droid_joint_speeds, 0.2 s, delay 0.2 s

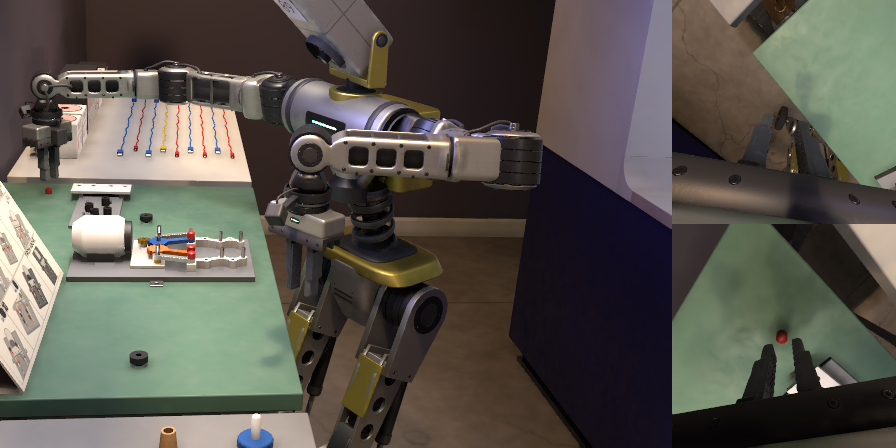R joints 79 75 -79 52 -92 89 -139, 397 -639 947, 0 1 -100, -91 -42 0, 20. L joints 122 67 -116 110 -78 89 48, 400 320 1032, 0 0 -100, 14 -99 0, 26. Torso joints 425. Base. Camera 1149 1247 1547, -62 -71 -33, -77 64 7

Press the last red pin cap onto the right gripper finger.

[0.00, 0.00, 0.00, 0.00, 0.00, 0.00, 0.00, 0.82, 0.00, 0.00, 0.00, 0.00, 0.00, 0.00, 0.00, 0.76, 0.000, 0.000, 0.000, 0.00]
